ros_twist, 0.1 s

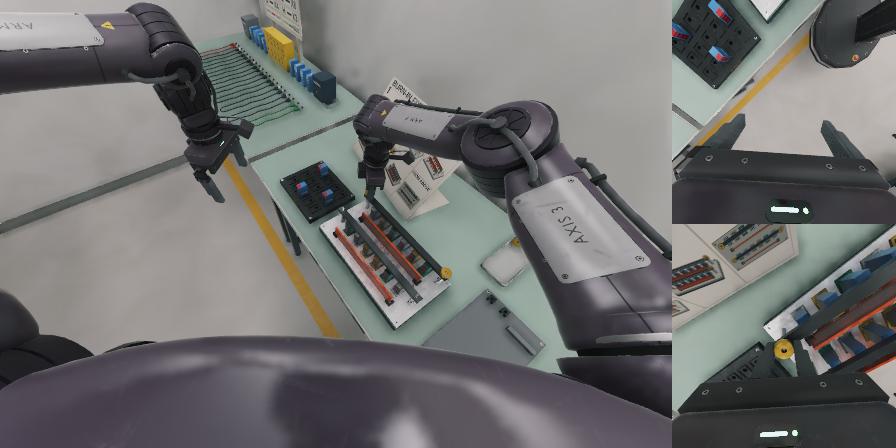R 626 -66 114, 0 0 -100, -100 -10 0, 27. L 508 285 272, 0 -1 -100, -99 16 0, 110. Base. Camera 127 7 694, 54 4 -84, 7 -100 0

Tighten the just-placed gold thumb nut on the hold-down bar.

right_twist: {linear: {x: 0.004, y: 0.000, z: 0.000}, angular: {x: -0.01, y: 0.01, z: -1.65}}
right_gripper: {position: 0.025}
left_twist: {linear: {x: 0.000, y: 0.000, z: 0.000}, angular: {x: 0.00, y: 0.00, z: 0.00}}
left_gripper: {position: 0.110}
cmd_vel: {linear: {x: 0.000, y: 0.000}, angular: {z: 0.00}}
